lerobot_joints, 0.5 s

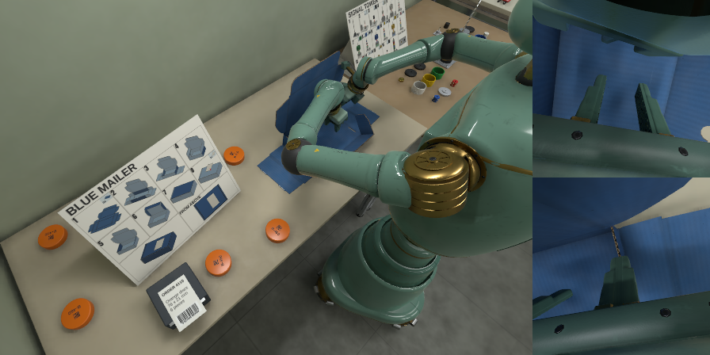R joints 73 34 -87 104 77 -94 102, 507 -130 74, 34 0 -94, -1 -100 0, 0. L joints 68 15 -81 86 93 -82 2, 461 -42 59, 0 -36 -93, -100 0 0, 36. Torso joints 337. Base. Camera 55 664 868, 41 -37 -83, -67 -75 1
{"right_j1.pos": 73.3, "right_j2.pos": 33.8, "right_j3.pos": -87.3, "right_j4.pos": 104.1, "right_j5.pos": 77.4, "right_j6.pos": -94.0, "right_j7.pos": 102.3, "right_grip.pos": 0, "left_j1.pos": 68.3, "left_j2.pos": 14.8, "left_j3.pos": -81.4, "left_j4.pos": 86.4, "left_j5.pos": 93.3, "left_j6.pos": -82.0, "left_j7.pos": 1.5, "left_grip.pos": 33, "t1.pos": 337.1, "forward.pos": 0.0, "left.pos": 0.0, "turn_left.pos": 0.0}

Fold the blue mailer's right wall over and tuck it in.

{"right_j1.pos": 72.9, "right_j2.pos": 33.5, "right_j3.pos": -87.4, "right_j4.pos": 103.4, "right_j5.pos": 76.9, "right_j6.pos": -93.6, "right_j7.pos": 102.0, "right_grip.pos": 0, "left_j1.pos": 78.5, "left_j2.pos": 27.5, "left_j3.pos": -86.5, "left_j4.pos": 105.2, "left_j5.pos": 104.3, "left_j6.pos": -96.9, "left_j7.pos": 16.3, "left_grip.pos": 33, "t1.pos": 337.2, "forward.pos": -0.1, "left.pos": 0.0, "turn_left.pos": 0.0}
